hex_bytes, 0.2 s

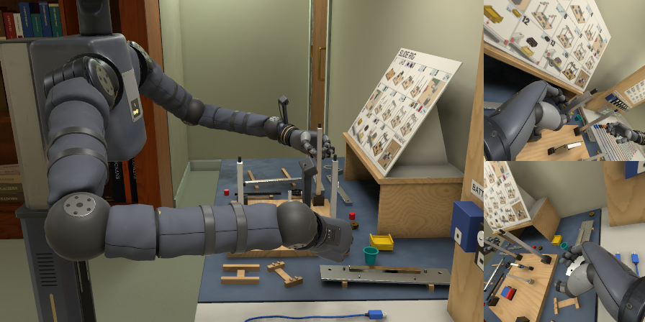R 143 419 842, -17 47 87, 97 24 6, 36, tips 15 22 124, 24 72 125, 6 73 125, -10 40 66, -21 39 60. L 201 371 1224, 0 17 -99, -100 -2 0, 8, tips 14 -36 124, 23 -58 125, 6 -59 125, -10 -43 56, -22 -41 51. Base. Camera 1362, -1 30 95, 100 2 0

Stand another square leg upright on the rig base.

800800800800800800A108008008008008008008008008008008008008008008007E180680A800800800FFF800800800800800800800800800800800800800800800800800800
